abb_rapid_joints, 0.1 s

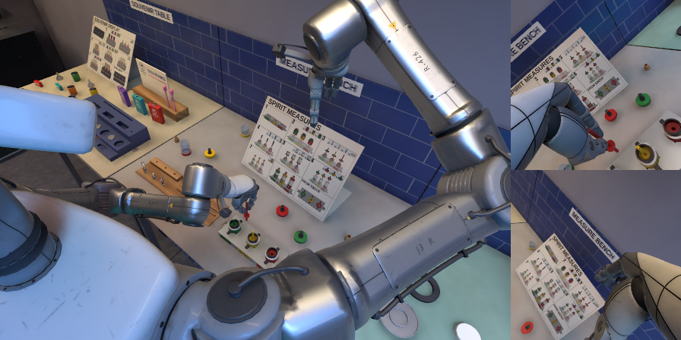R joints 77 63 -36 105 -109 99 -129, 600 -207 500, 0 0 -100, 100 0 0, 104, tips 9 -10 133, 25 112 135, 7 113 135, -11 113 131. L joints 39 19 -65 124 9 -92 56, 495 -70 177, 8 -2 -100, -87 49 -8, 0, tips 17 -39 134, 18 -58 136, 7 -47 76, -11 -44 68. Torso joints 870. Base. Camera -2 -281 892, 65 24 -72, 36 -93 1
T_ROB_R: MoveAbsJ [76.6,63.4,-36.0,105.1,-109.4,99.2,-129.4], vmax, fine, tool0;
T_ROB_R: g_MoveTo 103.7;
T_ROB_R: Set_thumb [8.8,-9.9,133.1];
T_ROB_R: Set_index [24.9,112.3,134.9];
T_ROB_R: Set_middle [6.5,112.7,135.3];
T_ROB_R: Set_ring [-11.4,113.1,131.3];
T_ROB_L: MoveAbsJ [38.9,18.8,-65.2,124.0,9.4,-91.7,55.8], vmax, fine, tool0;
T_ROB_L: g_MoveTo 0.0;
T_ROB_L: Set_thumb [16.7,-39.3,133.9];
T_ROB_L: Set_index [17.5,-58.1,135.9];
T_ROB_L: Set_middle [7.0,-47.2,75.6];
T_ROB_L: Set_ring [-10.9,-43.9,67.5];
Set_torso [869.7];
Set_base [0.0,0.0,0.0];

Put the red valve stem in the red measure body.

T_ROB_L: MoveAbsJ [40.6,11.1,-68.5,120.6,6.2,-95.3,58.2], vmax, fine, tool0;
T_ROB_L: Set_thumb [16.6,-43.2,132.8];
T_ROB_L: Set_index [18.6,-55.0,135.2];
T_ROB_L: Set_middle [7.0,-47.2,75.5];
T_ROB_L: Set_ring [-10.9,-43.4,67.5];
Set_base [0.1,0.1,0.0];
